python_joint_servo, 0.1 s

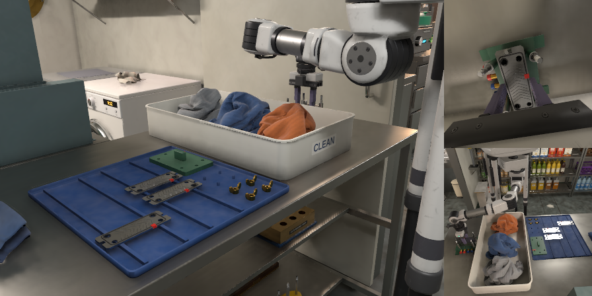R joints 27 95 98 77 83 84 6, 492 -550 79, 0 1 -100, -94 34 0, 49. Torso joints 657. Base. Camera 205 821 403, 39 -86 -33, -91 -40 -3
arm.servo_j([0.476, 1.656, 1.715, 1.349, 1.453, 1.458, 0.104])
arm.gripper.move(0.049)
torso.move(0.657)
base.move(0.000, 0.000, 0.000)

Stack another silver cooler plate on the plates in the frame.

arm.servo_j([0.476, 1.653, 1.717, 1.346, 1.454, 1.456, 0.107])
arm.gripper.move(0.064)
